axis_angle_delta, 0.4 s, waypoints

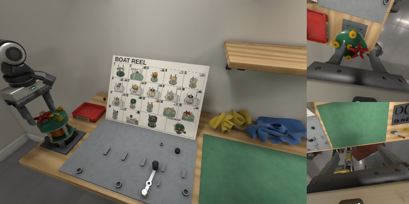R 370 -330 363, 0 0 -100, 0 -100 0, 110. L 418 474 153, 0 0 -100, -100 7 0, 67. Base. Head 13 36. Camera 126 20 481, 79 18 -58, 23 -97 0

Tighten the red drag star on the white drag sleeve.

right position: 0.0 0.0 0.0
left position: -0.3 0.1 0.0; rotation: 0.00 0.00 1.00 53.5
base: 0.0 0.0 0.0
